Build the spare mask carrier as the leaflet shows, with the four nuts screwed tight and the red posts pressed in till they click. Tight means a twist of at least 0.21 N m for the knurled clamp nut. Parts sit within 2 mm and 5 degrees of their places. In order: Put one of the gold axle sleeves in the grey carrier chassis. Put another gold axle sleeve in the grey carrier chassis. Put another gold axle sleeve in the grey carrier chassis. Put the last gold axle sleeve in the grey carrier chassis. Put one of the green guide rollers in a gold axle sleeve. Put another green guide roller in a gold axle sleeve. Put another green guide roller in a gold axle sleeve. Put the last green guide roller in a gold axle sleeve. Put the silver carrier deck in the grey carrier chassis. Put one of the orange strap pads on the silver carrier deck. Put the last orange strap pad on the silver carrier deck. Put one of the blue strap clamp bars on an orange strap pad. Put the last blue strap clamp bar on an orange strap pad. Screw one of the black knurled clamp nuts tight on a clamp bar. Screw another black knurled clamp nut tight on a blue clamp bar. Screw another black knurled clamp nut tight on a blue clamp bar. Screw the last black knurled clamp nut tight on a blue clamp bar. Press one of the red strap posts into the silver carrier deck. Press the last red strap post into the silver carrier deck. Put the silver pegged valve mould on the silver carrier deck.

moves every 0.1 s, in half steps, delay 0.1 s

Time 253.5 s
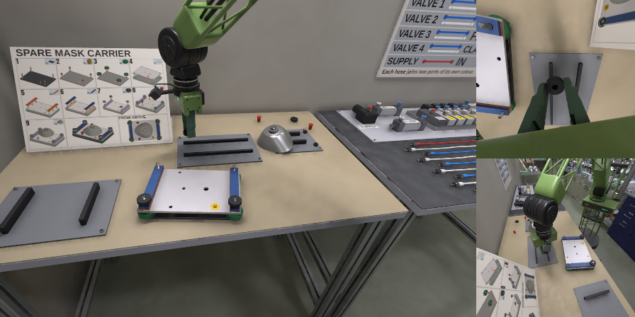C535 R468594405500600500445500583029e544465347

R466486436500432500500
R465484438500434500500
R467482439500434500500
R467486439498434499500
R470488442498438499500
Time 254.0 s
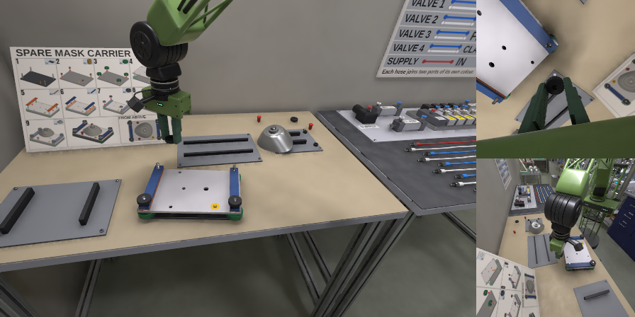C535 R459590387500600500406500534029e539461336

R471488449500444500500
R479490463499458502500
R487494475499474502500
R496498490500488500500
hold
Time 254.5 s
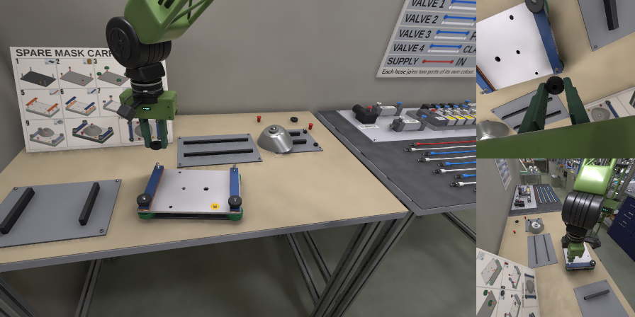C535 R454588379500600500400500501029e537460331

R500500500
hold
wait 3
R498518499
R496538500
R495548502
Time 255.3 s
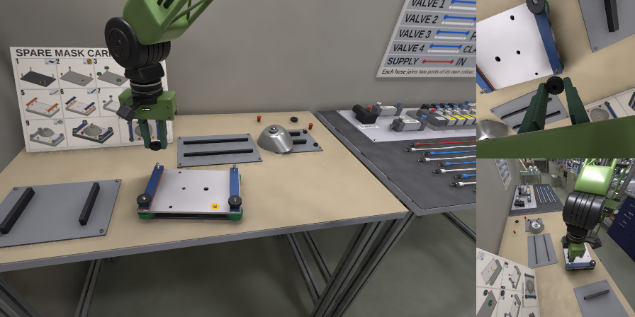C535 R454589378500600500400500501029e537460331

R496542500
R498532499
R498526499
R500524500
R500522500
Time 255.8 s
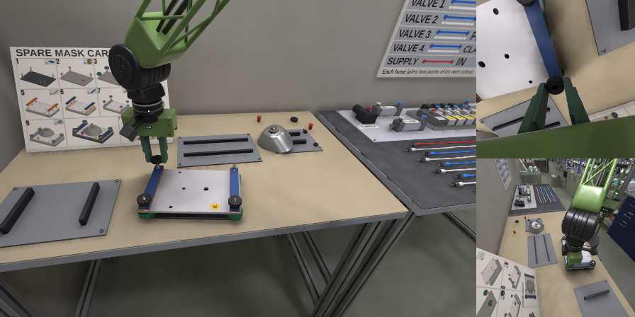C535 R453599378500600500400500501029e533466333

R500512500
hold
hold
R502502501500534500500
R502502501500570500500
